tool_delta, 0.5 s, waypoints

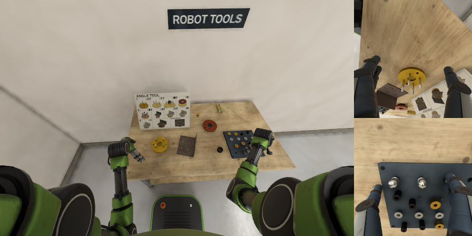R 557 809 349, 0 100 0, -99 0 -17, 126, tips 0 -75 146, 12 74 147, -12 74 147. L -262 749 319, 22 97 13, -50 0 86, 126, tips 0 75 145, 12 -74 147, -12 -74 147. Base. Head 0 52. Camera 846, 0 78 62, 100 0 0

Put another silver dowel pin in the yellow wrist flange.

R499501509500500499500t500499499i500500500m500500500 L500500500500500500500 B500500500 E500500
